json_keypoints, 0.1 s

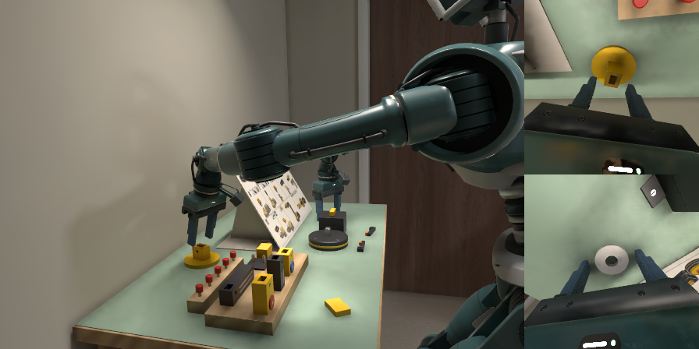R 523 -270 773, 0 -1 -100, 20 98 -1, 80. L 640 213 828, 26 1 -97, -1 100 0, 53. Base. Camera -75 899 1164, 59 -79 -18, -81 -59 -5
{"right": {"points": [523.3, -269.8, 892.9, 513.1, -319.3, 773.1, 533.5, -221.6, 772.6]}, "left": {"points": [608.5, 211.7, 943.7, 639.3, 248.9, 828.0, 640.1, 176.3, 827.6]}, "base": [0.0, 0.0, 0.000]}

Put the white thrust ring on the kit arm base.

{"right": {"points": [523.2, -269.9, 893.1, 517.1, -299.8, 773.2, 529.3, -241.2, 772.9]}, "left": {"points": [608.5, 211.6, 943.7, 639.3, 248.8, 828.0, 640.1, 176.2, 827.6]}}
